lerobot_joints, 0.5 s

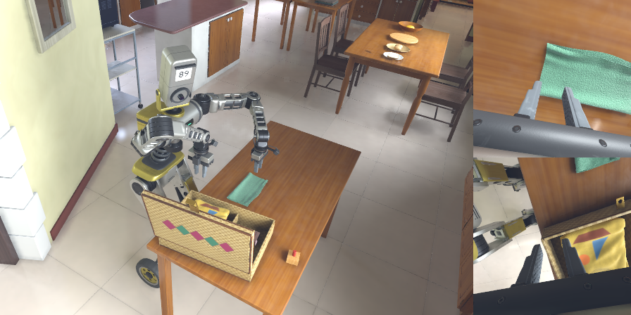R joints 140 24 -123 137 -60 55 1, 254 -87 200, 0 0 -100, 100 0 0, 32. L joints 83 57 -95 111 -98 81 55, 406 242 81, 0 0 -100, 0 -100 0, 34. Torso joints 385. Base. Camera 967 -1192 1287, -35 72 -60, 87 49 8
{"right_j1.pos": 139.8, "right_j2.pos": 24.3, "right_j3.pos": -122.8, "right_j4.pos": 137.5, "right_j5.pos": -60.3, "right_j6.pos": 55.2, "right_j7.pos": 0.5, "right_grip.pos": 29, "left_j1.pos": 83.0, "left_j2.pos": 57.3, "left_j3.pos": -94.9, "left_j4.pos": 111.4, "left_j5.pos": -97.6, "left_j6.pos": 81.5, "left_j7.pos": 54.5, "left_grip.pos": 31, "t1.pos": 385.3, "forward.pos": 0.0, "left.pos": 0.0, "turn_left.pos": 0.0}

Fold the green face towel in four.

{"right_j1.pos": 139.7, "right_j2.pos": 24.4, "right_j3.pos": -122.7, "right_j4.pos": 137.5, "right_j5.pos": -60.4, "right_j6.pos": 55.3, "right_j7.pos": 0.6, "right_grip.pos": 29, "left_j1.pos": 78.7, "left_j2.pos": 56.4, "left_j3.pos": -96.6, "left_j4.pos": 109.6, "left_j5.pos": -101.7, "left_j6.pos": 77.2, "left_j7.pos": 54.6, "left_grip.pos": 31, "t1.pos": 385.4, "forward.pos": 0.0, "left.pos": 0.0, "turn_left.pos": 0.0}
